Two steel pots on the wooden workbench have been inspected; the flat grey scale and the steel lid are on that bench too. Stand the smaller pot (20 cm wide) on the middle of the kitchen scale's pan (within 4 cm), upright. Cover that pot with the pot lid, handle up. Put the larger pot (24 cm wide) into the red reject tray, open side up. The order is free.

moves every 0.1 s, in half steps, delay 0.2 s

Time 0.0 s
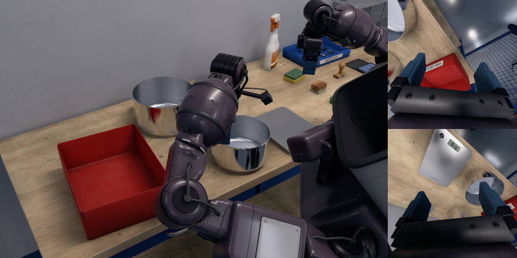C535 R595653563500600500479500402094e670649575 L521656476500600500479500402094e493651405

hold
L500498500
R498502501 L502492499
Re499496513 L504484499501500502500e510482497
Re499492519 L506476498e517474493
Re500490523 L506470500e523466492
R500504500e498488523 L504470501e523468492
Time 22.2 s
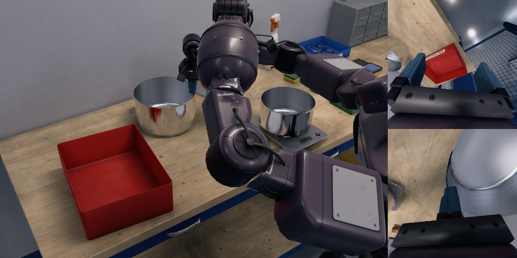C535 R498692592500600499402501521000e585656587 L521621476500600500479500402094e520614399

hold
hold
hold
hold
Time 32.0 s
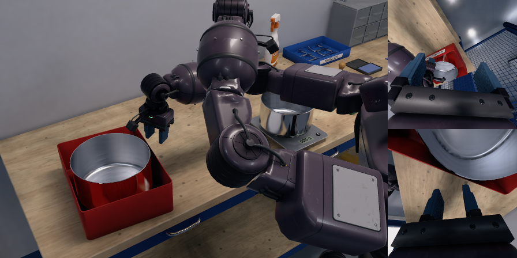C535 R471688515495600507413492549038e550655551 L521621476500600500479500402094e520615399

R539506612508520508500
R537510612508520508500
R536514610510518506500
R536514610510518506500
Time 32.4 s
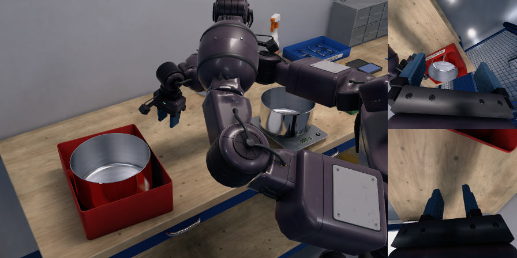C535 R480689541491598515423484561038e565655571 L521621476500600500479500402094e520615399

R536516608510520506500
R535514611508520506500
R536516610508520506500
R536514610508520508500
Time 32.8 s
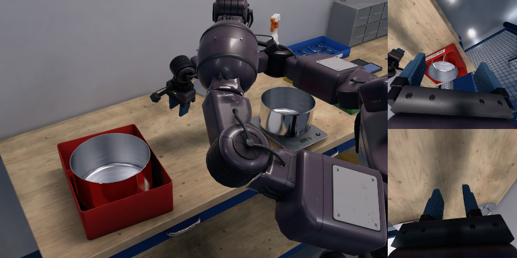C535 R488692563489597523432476570038e576654581 L521621476500600500479500402094e520615399

R538514610510520508500
R537512612510520506500
R535512613510520506500
R535514613510518506500
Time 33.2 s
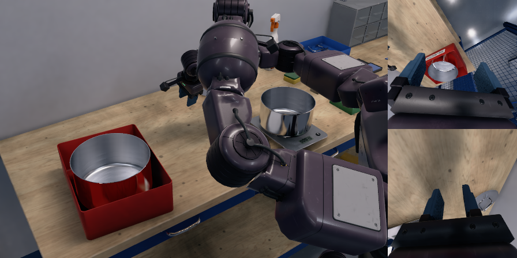C535 R495695586488595530444469577038e587653588 L521621476500600500479500402094e520615399

R537516612508518508500
R539516612508520508500
R539514612510520508500
R538516610510520506500
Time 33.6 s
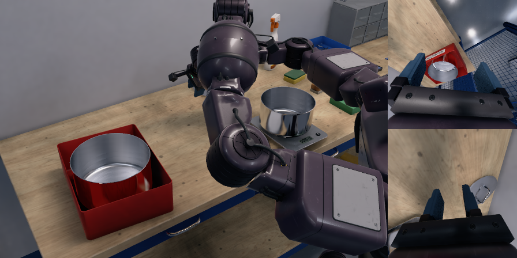C535 R502698605489592536454463581038e594653592 L521621476500600500479500402094e520615399

R538516610510520506500
R539516612508520508500
R536514610508518508500
R536512608510518508500
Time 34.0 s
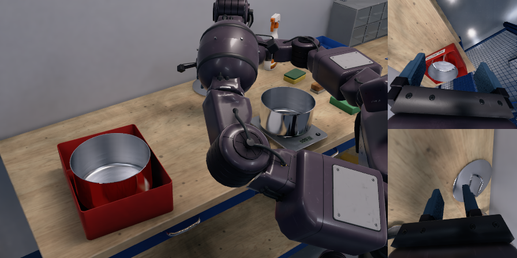C535 R510701628491589544468456584038e600653594 L521621476500600500479500402094e520615399

R535512606510520506500
R535514604510520506500
R533514599508518506500
R526510578508512506500
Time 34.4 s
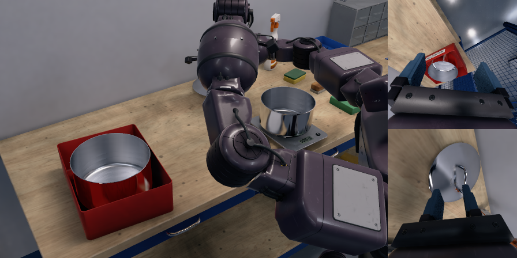C535 R519704653493586551483449584038e600656594 L521621476500600500479500402094e520614399

R519506553505508505500
R509502525
R503500510502502499500
hold
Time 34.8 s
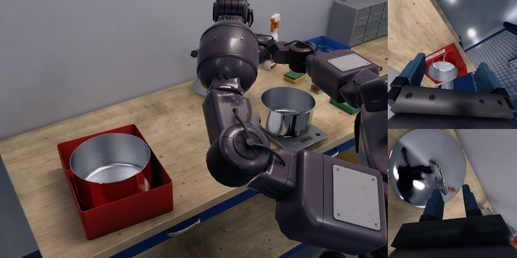C535 R523706667495583555492445583038e598658593 L521621476500600500479500402094e520614399

hold
hold
R499516502
R498536507
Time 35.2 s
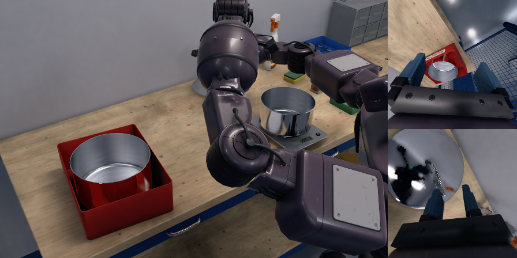C535 R524706668495583556492444583038e597658593 L521621476500600500479500402094e520614399

R496558509
R497564511500500500490
R498558509
R500544506
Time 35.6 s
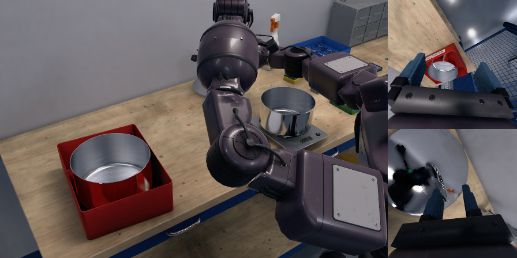C535 R523714669495583555492444583038e594662591 L521621476500600500479500402094e520615399

R499524502
R500510500
hold
hold
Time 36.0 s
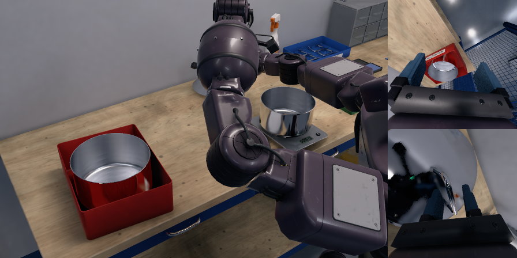C535 R523722670495583556492444583038e589667588 L521621476500600500479500402094e520614399

R500500500500500500472
hold
hold
hold
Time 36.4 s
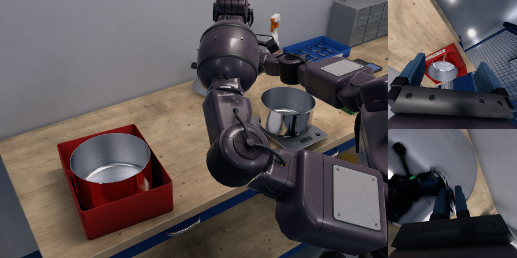C535 R523722670495583556492444583009e590667588 L521621476500600500479500402094e520614399

hold
R498498501
R500488500
R500474500
R501452502
R500438500
